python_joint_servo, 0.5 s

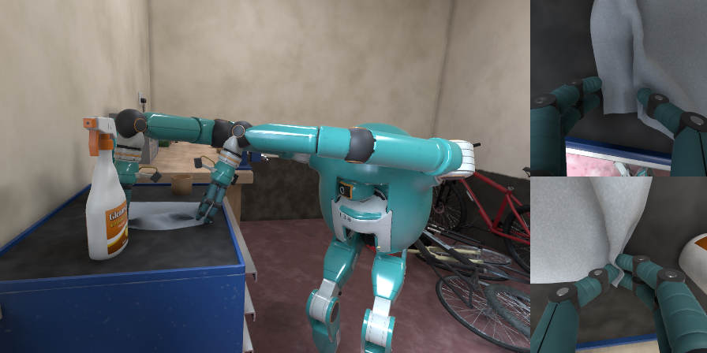R joints 118 65 -78 40 95 -86 -45, 704 -436 19, 16 -1 -99, 68 73 10, 0, tips 0 -8 146, 12 5 147, -12 5 147. L joints 138 -7 -79 35 -97 71 -57, 552 -309 23, 39 -23 -89, -64 -77 -8, 39, tips 0 29 146, 12 -26 146, -12 -29 148. Torso joints 317. Camera 1120 220 289, -84 -50 -20, -52 85 5
right.servo_j([2.065, 1.140, -1.368, 0.692, 1.663, -1.493, -0.791])
right.gripper.move(0.000)
right.move_thumb(0.000, -0.008, 0.146)
right.move_index(0.012, 0.005, 0.147)
right.move_middle(-0.012, 0.005, 0.147)
left.servo_j([2.411, -0.125, -1.382, 0.610, -1.687, 1.240, -0.987])
left.gripper.move(0.039)
left.move_thumb(0.000, 0.029, 0.146)
left.move_index(0.012, -0.026, 0.146)
left.move_middle(-0.012, -0.029, 0.148)
torso.move(0.317)

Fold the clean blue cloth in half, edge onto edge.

right.servo_j([2.061, 1.136, -1.370, 0.687, 1.663, -1.489, -0.793])
right.move_thumb(0.000, 0.002, 0.142)
right.move_index(0.012, -0.004, 0.143)
right.move_middle(-0.012, -0.003, 0.144)
left.servo_j([2.439, -0.114, -1.353, 0.596, -1.662, 1.258, -1.006])
left.gripper.move(0.037)
left.move_thumb(0.000, 0.028, 0.146)
left.move_middle(-0.012, -0.026, 0.147)
